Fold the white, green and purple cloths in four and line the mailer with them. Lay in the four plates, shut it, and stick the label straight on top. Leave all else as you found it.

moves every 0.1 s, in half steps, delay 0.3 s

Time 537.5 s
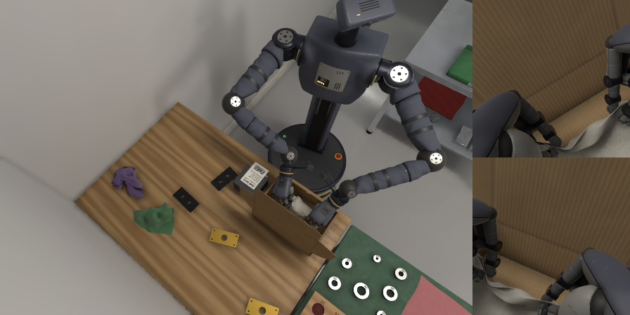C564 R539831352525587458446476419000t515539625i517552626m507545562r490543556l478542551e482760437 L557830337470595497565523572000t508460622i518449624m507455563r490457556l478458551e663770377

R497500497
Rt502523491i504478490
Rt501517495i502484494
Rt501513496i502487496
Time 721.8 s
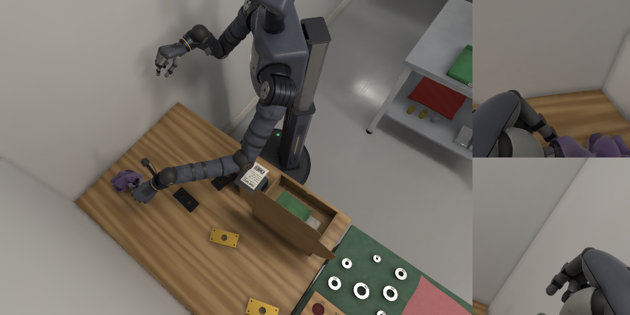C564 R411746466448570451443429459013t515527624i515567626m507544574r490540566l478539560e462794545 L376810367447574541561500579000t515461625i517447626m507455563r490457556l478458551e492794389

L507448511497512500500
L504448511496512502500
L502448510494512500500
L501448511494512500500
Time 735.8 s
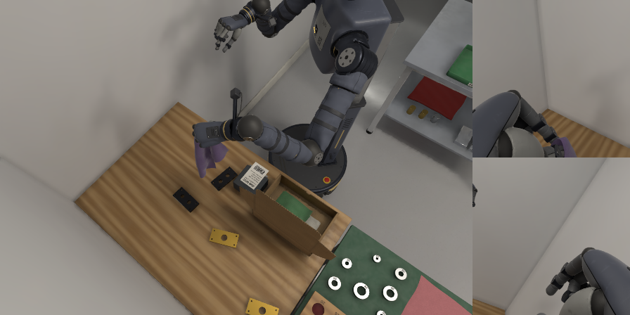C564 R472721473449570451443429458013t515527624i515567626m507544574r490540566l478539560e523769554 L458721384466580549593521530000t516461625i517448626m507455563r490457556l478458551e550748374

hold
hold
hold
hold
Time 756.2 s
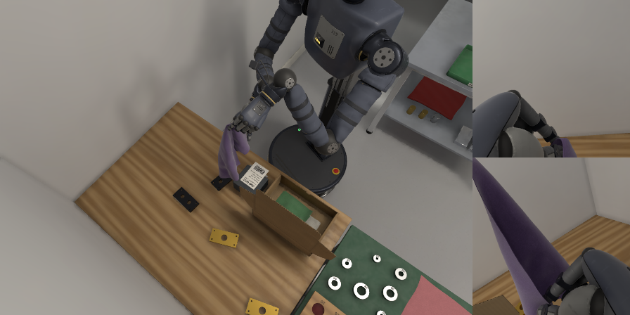C564 R494765400509553416401500489000t515538626i517552626m507544574r490540566l478539560e515776517 L484721386437577493532534589000t515460625i517447626m507455563r490457556l478458551e569756389

Rm500500497r500500497l501501497
Rm500500497r500500497
Rm500500497r500500497l500500498
Rm500500497r500501497l500500498
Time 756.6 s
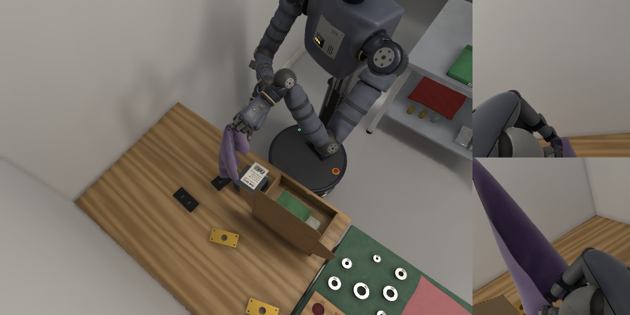C564 R494765400509553416401500489000t514537625i517550625m507544571r490540563l479540556e515776517 L484721386437577493532534589000t515460625i517447626m507455563r490457556l478458551e569756389

Rm500500497l500501498
Rm500500497r500501497l500501498
Rm500500497l500501498
R499498504r500501498
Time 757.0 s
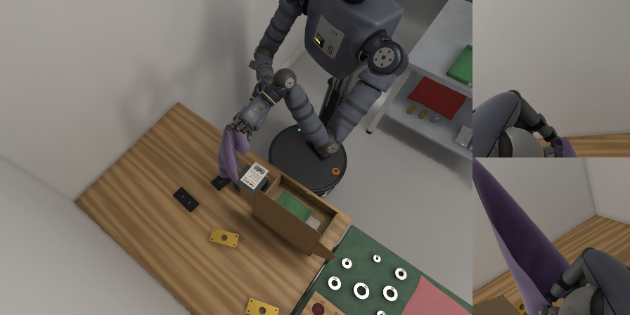C564 R494765400509553416401500489000t514537625i517550625m507544567r490541559l478540553e515776517 L484721386437577493532534589000t515460625i517447626m507455563r490457556l478458551e569756389

R495496509500496500500m500501498l500501499 L502500501
R489496517501492498500r500501499 L502498504500502500500
R478494529503488500500r500501499 L502498507500506500500
R472490536503484500500r500501499 L502498507500506500500
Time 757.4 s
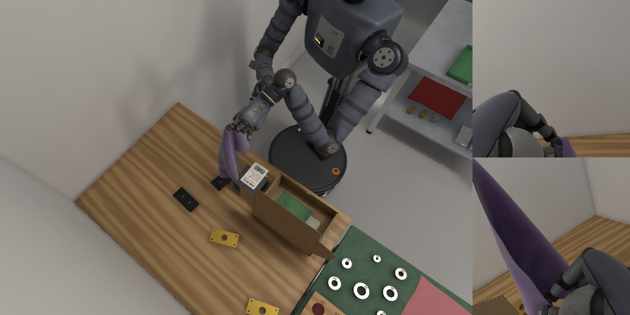C564 R494765401510553416401500488000t514537625i517550625m507544563r490542557l478542551e514776518 L485721386437577493532534589000t515460625i517447626m507455563r490457556l478458551e569756389

R469486540503480500500 L502500507500506500500
R469484537503480500500e443466549 L501500508499506502500
R470484532504482501500e446462546 L499500507499506502500
R470484530503484503500e452462541 L498500506500508500500
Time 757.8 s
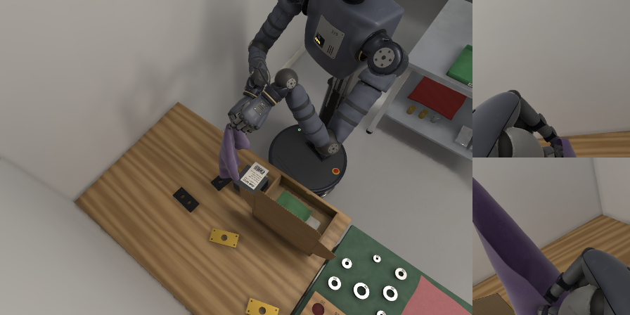C564 R489763408520555419403500477000t514537625i517550625m507545563r490543556l478542551e506772527 L485721387437577496535534587000t515460625i517447626m507455563r490457556l478458551e569756389

R466484528503484503500 L497500503500508500500
R464484527503484503500 L496500505500506500500
R464482524502486504500 L495498506500506500500
R462482523502486504500 L492498506500508500500
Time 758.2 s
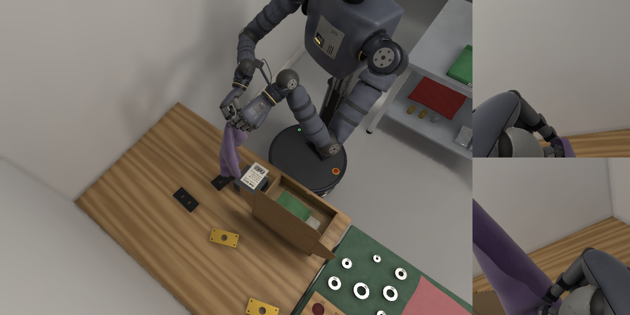C564 R483760415529557423406500465000t514537625i517550625m507545563r490543556l478542551e495764536 L485721388436577499540534585000t515460625i517447626m507455563r490457556l478458551e570757389

R464480522503486505500 L492500504498508499500
R463478519504486508500 L492500504498508499500e503494490
R460478516504486511500 L492500504498510499500
R459478515505486512500 L490500505498510499500
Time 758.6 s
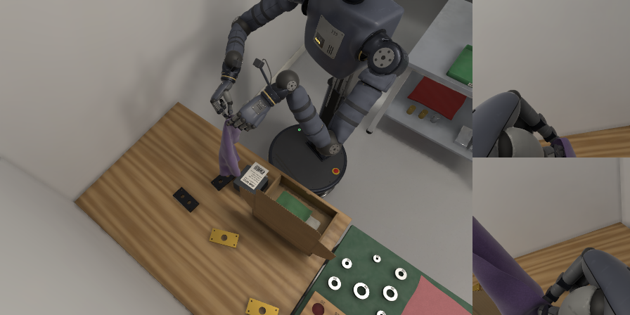C564 R475756421535560428411497455000t514538625i517550625m507545563r490543556l478542551e488755543 L483721390437577502544535583000t515460625i517447626m507455563r490457556l478458551e570757389

R459478515505486512500 L490498505497508497500
R459476515504488514500 L488498505497508497500
R460474513503488515500 L486500507496508499500
R460472511503490515500 L485500508496508499500
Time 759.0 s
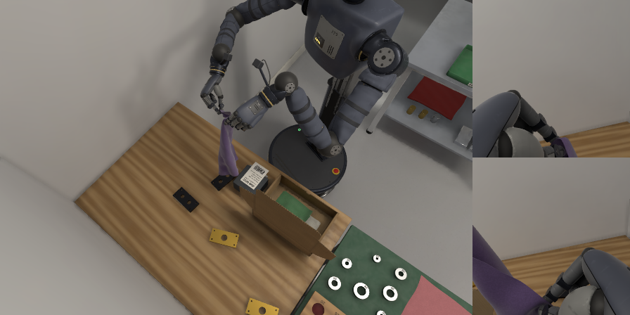C564 R466752424537565434417492446000t514538625i517550625m507545563r490543556l478542551e482746546 L481721391438578505550535579000t515460625i517447626m507455563r490457556l478458551e570755387

R460474511504492514500 L485498508497506497500
R460476511504494514500 L486498507497504497500
R461478509503494515500 L485500508497502497500
R462478507503496515500 L485502508496502499500
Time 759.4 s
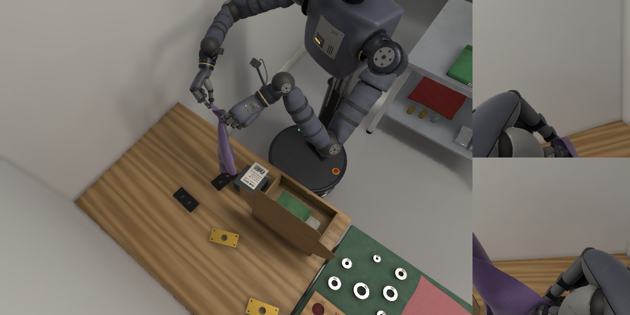C564 R457746427534571438422484439000t514538625i517550625m507545563r490543556l478542551e478739547 L478721392439579506555537575000t515460625i517447626m507455563r490457556l478458551e569754387

R464478509503498515500 L485500508494502498500e492486494
R464478509503500515500 L484500507494500498500e493480486
R464478509503500515500 L482498506494500498500e490478487
R464478506503500515500 L479498506494500498500e488482492
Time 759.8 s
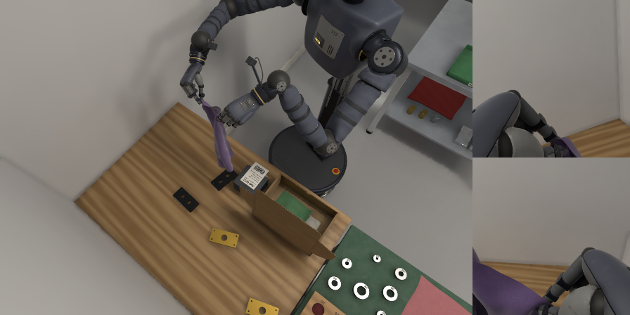C564 R449742429528576441426477436000t514538625i517550625m507545563r490543556l478542551e476735547 L474721394441581504557538573000t515460625i517447626m507455563r490457556l478458551e567752387

R461478506500500516500 L478498508493500499500e486484498
R461478503500498516500 L476498506493500499500e487486500
R459478502501498517500 L475498505491500498500e485480496
R460476501501498517500 L475498505491500498500e486474491
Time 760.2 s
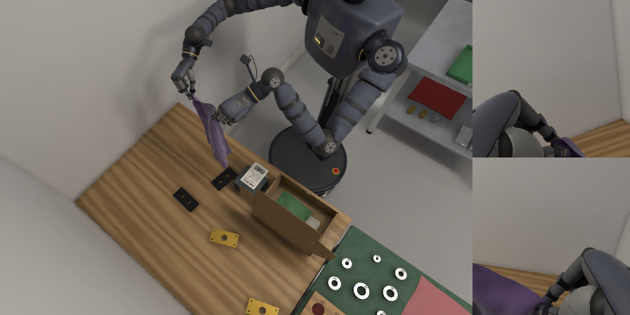C564 R440737431519579442430470436000t514538625i517550625m507545563r490543556l478542551e474732546 L470721395442581500557541571000t515460625i517447626m507455563r490457556l478458551e564748385

R462478499501500517500 L472498502490500499500e485470490
R460476498501500517500 L470496501490500499500
R459478496501498517500 L471496504488500498500
R457476495500498518500 L468496507488500498500t501482493
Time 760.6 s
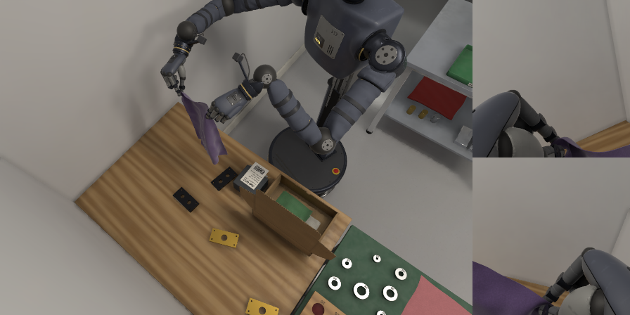C564 R431732431510582443435462434000t514538625i517550625m507545563r490543556l478542551e473729544 L464721396443582495558545568000t516460625i517447626m507455563r490457556l478458551e561743384

R459478496500500518500 L466498506488500498500
R459478496500500518500 L465498504488500498500
R460480495500498518500 L466496503487500500500
R461478491500498518500 L466494503486500498500
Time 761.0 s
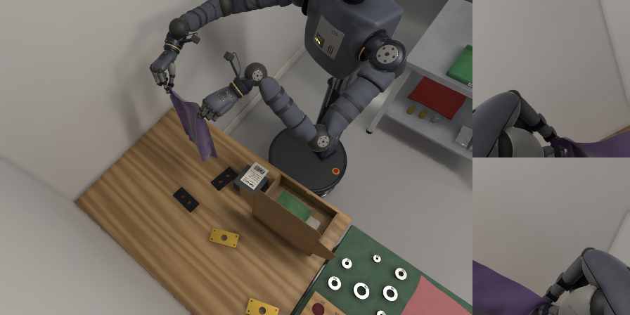C564 R422728431500583444441455433000t514538625i517550625m507545563r490543556l478542551e471726540 L457720397445582487559549564000t516460625i517447626m507455563r490457556l478458551e557739386

R461478488500500518500 L463496503486498498500
R461476488499500520500 L462496505486498498500
R462480489500498518500 L463498503486498498500
R467482493500498516500 L469498503487500500500
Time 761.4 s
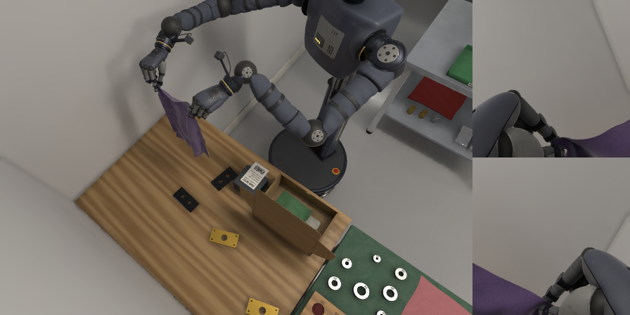C564 R412723429489583445448448432000t514538625i517550625m507545563r490543556l478542551e470724535 L449719397446581479559555559000t516460625i517447626m507455563r490457556l478458551e552735389

R478488495500500513500e496488489 L479498500492500501500
R488492495 L489498501
hold
hold
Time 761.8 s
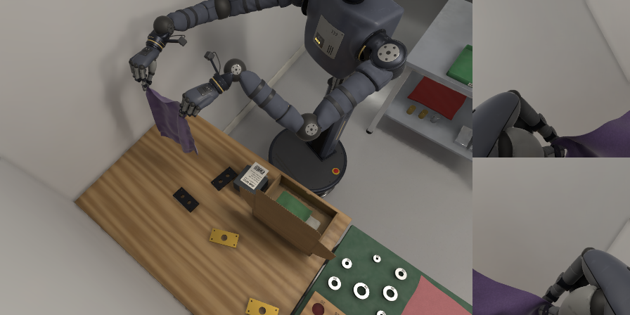C564 R405719427480581445455442432000t513538625i517550625m507545563r490543556l478542551e469722531 L443719398447580471559559555000t516460625i517447626m507455563r490457556l478458551e548732392

L502498501498500499500
hold
L500500500500500500500
hold
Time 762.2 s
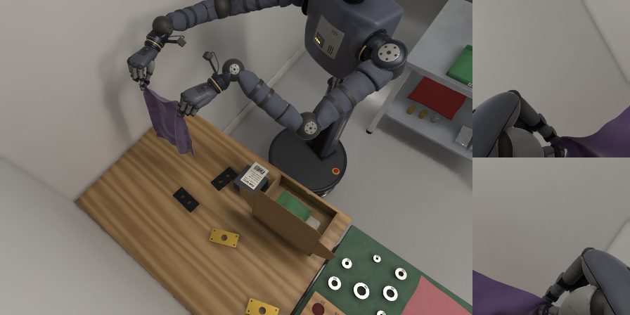C564 R404719427479581445456442432000t513538625i517550625m507545563r490543556l478542551e469721530 L442719398447579471559560554000t516460625i517447626m507455563r490457556l478458551e547732392

R500502500 L501502498
R500512500e500512500 L501512498e500508497
R502524501e500526500 L500524500e500522497
R500536500e500536500 L500536500e498534499
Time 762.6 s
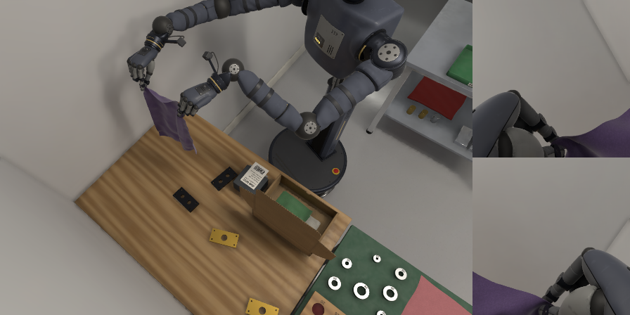C564 R404719427479581445456442432000t513538625i517550625m507545563r490543556l478542551e469721530 L442719398447579471559560554000t516460625i517447626m507455563r490457556l478458551e547732392

R498544499e500542500 L500546500e500542500
R500552500e502546501 L500552500e503548500
R502548501e502544501 L500546500e502544501
R502536501e500538500 L502536501e500538500
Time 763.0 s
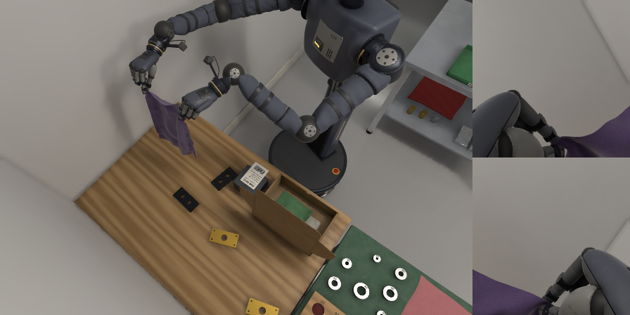C564 R404727427479581445456442432000t514538625i517550625m507545563r490543556l478542551e469728530 L442727398447579471559560554000t516460625i517447626m507455563r490457556l478458551e548739392

R501534498e500538500 L502536501e500538500
R501538498e500540500 L500540500e500540500
R500538500e500540500 L500538500e500540500
R500540500e500540500 L500538500e500540500
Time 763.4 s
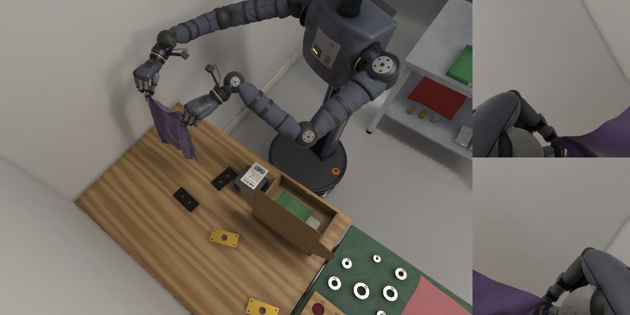C564 R404736427479581445456442432000t513538625i517550625m507545563r490543556l478542551e469737530 L442736398447579471559560554000t516460625i517447626m507455563r490457556l478458551e548748392

R500540500e500540500 L500540500e500540500
R502540501e500540500 L500540500e500540500
R502538501e500540500 L503538500e500540500
R500538500e500538500 L503538500e500538500
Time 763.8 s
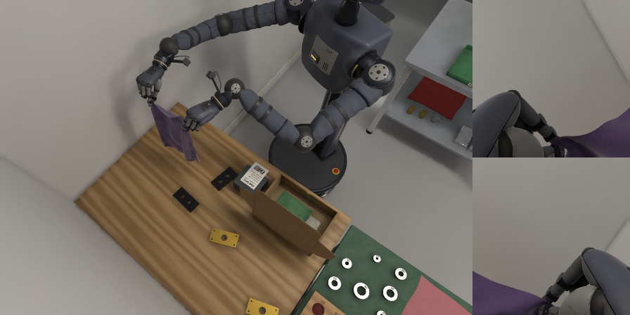C564 R404745427479581445456442432000t513538625i517550625m507545563r490543556l478542551e469746530 L442745398447579471559560554000t516460625i517447626m507455563r490457556l478458551e548756392

R500536500e500536500 L500536500e500536500
R501534498e500536500 L500534500e498534499
R500536500e500538500 L500536500e498538499
R500536500e500540500 L500536500e497540500
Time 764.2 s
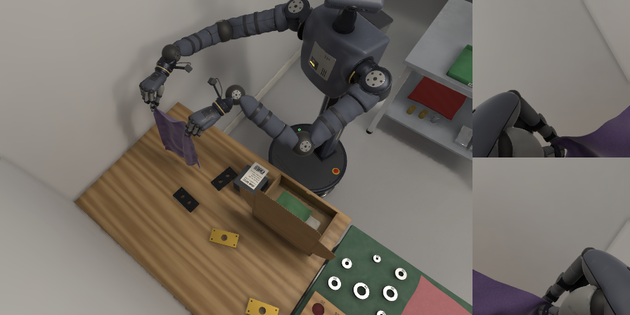C564 R404753427479581445456442432000t513538625i517550625m507545563r490543556l478542551e469754530 L442753398447579471559560554000t516460625i517447626m507455563r490457556l478458551e548765392

R500528500e498536499 L500528500e497534500
R502516501 L500516500e497520500
R502506501
hold
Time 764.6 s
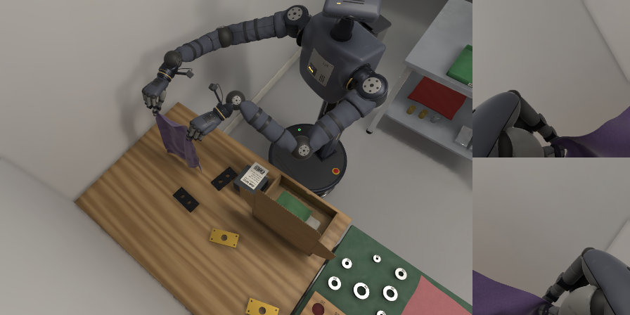C564 R404761427479581445456442432000t513538625i517550625m507545563r490543556l478542551e469763530 L442760398447579471559560554000t516460625i517447626m507455563r490457556l478458551e547773392

hold
hold
hold
hold
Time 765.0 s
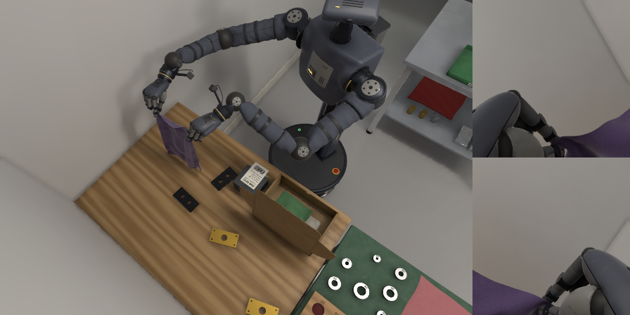C564 R404761427479581445456442432000t513538625i517550625m507545563r490543556l478542551e469763530 L442761398447579471559560554000t516460625i517447626m507455563r490457556l478458551e547773392

hold
hold
hold
hold
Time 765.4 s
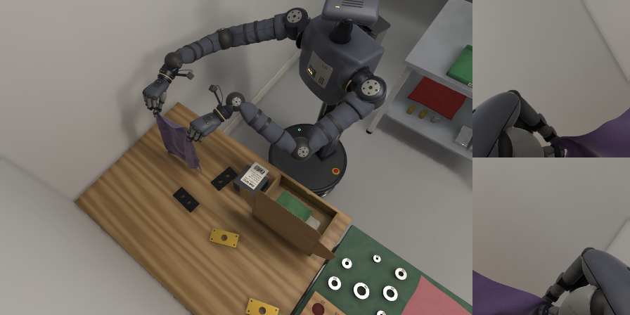C564 R404761427479581445456442432000t513538625i517550625m507545563r490543556l478542551e469764530 L442761398447579471559560554000t516460625i517447626m507455563r490457556l478458551e547773392

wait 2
R498500496499498502500 L500502497498498499500
R494502492497498503500 L496502492494496498500
R486506488497500503500 L492506485490492494500
R482512487495500503500 L489512483486488491500
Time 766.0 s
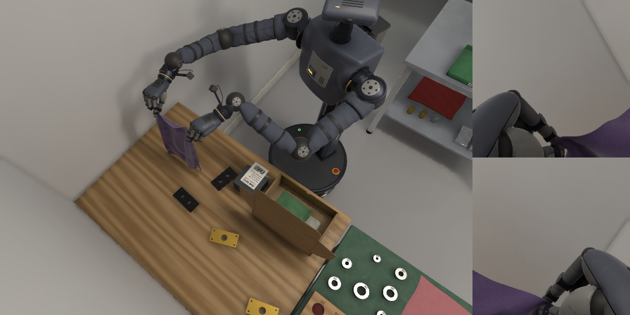C564 R404761427479580444456441432000t513538625i517550625m507545563r490543556l478542551e469764530 L442761397447580470559560554000t516460625i517447626m507455563r490457556l478458551e547773392

R483514489495500503500 L489516485486488491500
R488520495496500505500 L492518491488490492500
R497520500 L498522499491492492500
R505526507 L505524507492492494500
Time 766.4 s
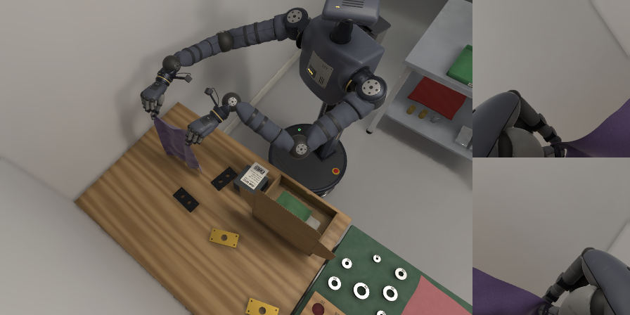C564 R401764424478578442458438433000t513538625i517550625m507545563r490543556l478542551e469765526 L440764394454579460558561554000t516460625i517446626m507455563r490457556l478458551e545771394

R510532513 L510532513495494493500
R513538516 L513536516497496495500
R514540517 L513536519498496496500
R513534519 L513532519
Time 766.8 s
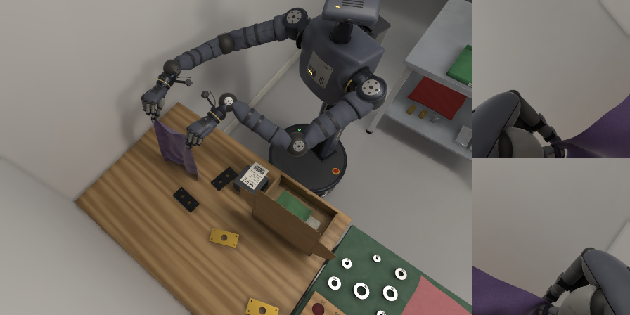C564 R401769425476577441459437434000t513538625i517550625m507545563r490543556l478542551e470769528 L441769394461579453558561553000t516460625i517446626m507455563r490457556l478458551e544772397

R514530520501500498500 L514530520
R517526520 L514528520501500498500
R519526521503500497500 L516528521503500497500e506512500
R518524523504498495500 L516526524504500495500
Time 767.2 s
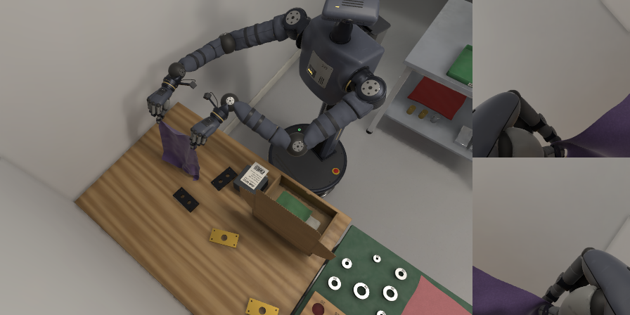C564 R404777429476578441459437434000t513538625i517550625m507545563r490543556l478542551e472773534 L444776398463579451559561554000t516460625i517446626m507455563r490457556l478458551e545777398

R519526524504498495500 L518524525504500495500
R521524525505500497500e506500534 L519524527505500497500
R519524527505500497500e506498534 L519524527505500497500
R518520525505500497500 L519524527505500497500e506508500
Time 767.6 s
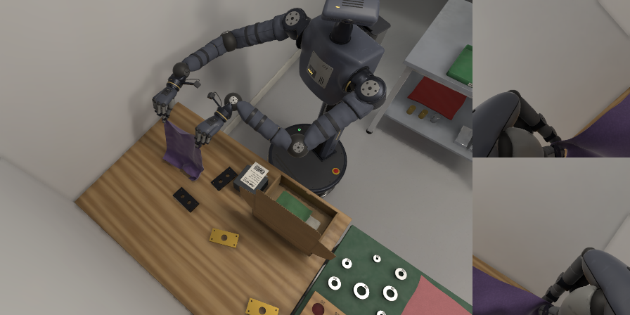C564 R408783434479579443457440432000t513538625i517550625m507545563r490543556l478542551e474776540 L447782403465581453560558555000t516460625i517447626m507455563r490457556l478458551e546780399

R519522524507500495500 L522524527507500495500e504498493
R521522525507500495500 L522522524507500495500e504502495
R521522525505500497500 L521520525507500495500e503508503
R521524525504498495500 L519522527507500495500
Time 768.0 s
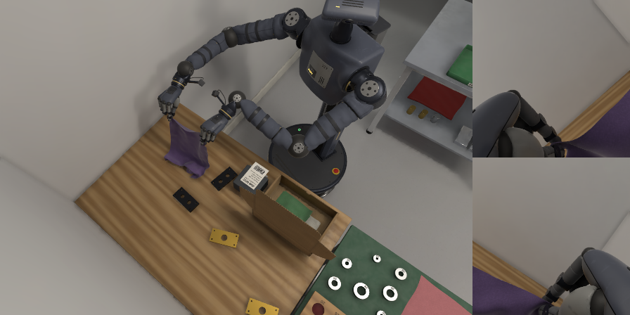C564 R412788440481582447455444430000t513538625i517550625m507545563r490543556l478542551e475776547 L452788409467584457562554557000t516460625i517447626m507455563r490457556l478458551e547782399

R519522527504500495500 L519520527504500495500
R519522527507500495500 L518522525504500495500
R519520527505500497500 L518520525505500497500
R521522525505500497500 L519520524505500497500e502504501
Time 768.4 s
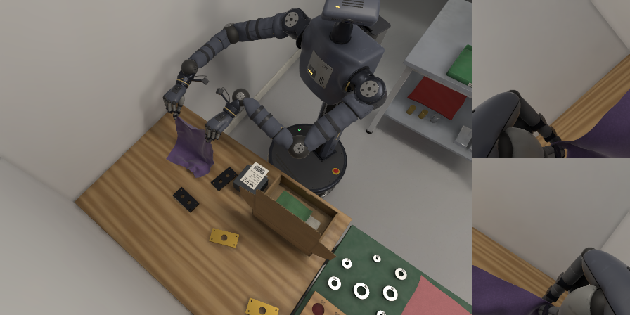C564 R417793445483585449454448428000t513538625i517550625m507545563r490543556l478542551e477776554 L456792415470587460563549559000t516460625i517447626m507455563r490457556l478458551e548784400

R521522525505500497500 L521522525504500495500e500494494
R521522525504500495500 L519522524504500495500e501500498
R521520525504498495500 L519522524505500497500e503510505
R521518525505498497500 L519520524505500497500e504512508
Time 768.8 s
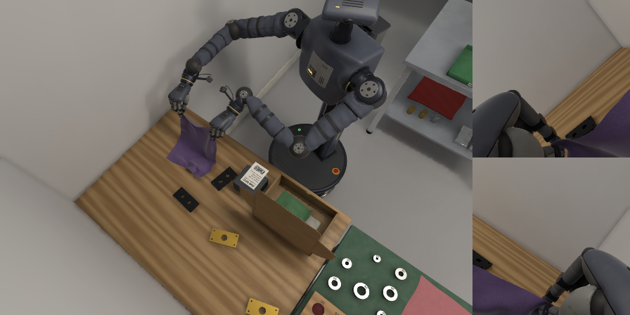C564 R421798451485587453452452426000t513538625i517550625m507545563r490543556l478542551e480776560 L461797421472589463565546561000t516460625i517447626m507455563r490457556l478458551e549786401

R521518525505500497500 L521520525505500497500e500502503
R521520525505500497500 L519520527505500497500e497494497
R521520525504500495500 L521518525504500495500e497498500
R519518524504500495500 L522518527504500495500e497498503
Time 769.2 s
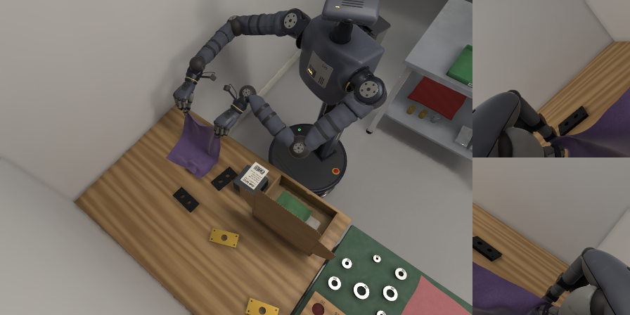C564 R426802457488589456452456424000t513538625i517550625m507545563r490543556l478542551e482775565 L465802426474591467566542563000t516460625i517447626m507455563r490457556l478458551e549787401

R519518527505500497500 L521520528505500497500e496492499
R519520527505500497500 L519518527505500497500e491486498
R521520525507500495500 L519518527507500495500e491486498
R518518523 L518516525e490484499
